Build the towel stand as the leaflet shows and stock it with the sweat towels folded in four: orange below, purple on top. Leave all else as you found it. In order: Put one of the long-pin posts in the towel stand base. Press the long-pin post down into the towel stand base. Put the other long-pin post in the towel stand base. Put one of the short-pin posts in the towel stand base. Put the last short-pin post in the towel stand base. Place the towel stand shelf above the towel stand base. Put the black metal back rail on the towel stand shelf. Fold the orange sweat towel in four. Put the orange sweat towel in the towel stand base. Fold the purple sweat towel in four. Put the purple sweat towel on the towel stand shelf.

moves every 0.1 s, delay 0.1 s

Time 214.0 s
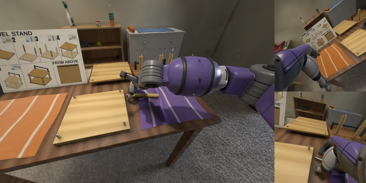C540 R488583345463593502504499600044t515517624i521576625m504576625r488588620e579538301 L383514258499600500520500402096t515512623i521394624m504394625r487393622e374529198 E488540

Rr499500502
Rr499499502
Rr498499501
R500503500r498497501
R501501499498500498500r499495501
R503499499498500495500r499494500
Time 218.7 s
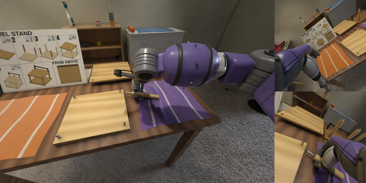C540 R496578344488599500503500600016t516529624i520560625m505560625r487559622e574530304 L383514258500600500520500402096t515512623i521394624m504394625r487393622e374529198 E488540

R501487498500498513500
R501487498500497512500
R501488497499496511500
R500488497499495512500
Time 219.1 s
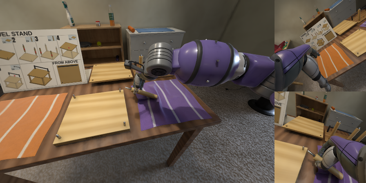C540 R495572343470595500499500600016t516529624i520560625m505560625r487559621e582531300 L383515258500600500520500402096t515512623i521394624m504394625r487393622e374529198 E488540

R500489496499495512500
R500489495499495511500t499522493i500487496m500495498
R499489494499494511500
R499490494499494511500
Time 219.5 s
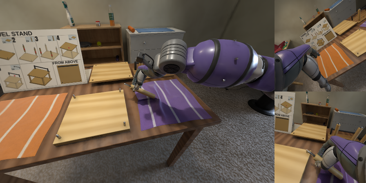C540 R494567340453588495490501600017t516529625i521560626m504560625r487559621e591533294 L383515258500600500520500402096t515512623i521394624m504394625r487393622e374529198 E488540

R499490495498495512500
R499491497498495512500
R499492498498495511500
R499492499498495511500
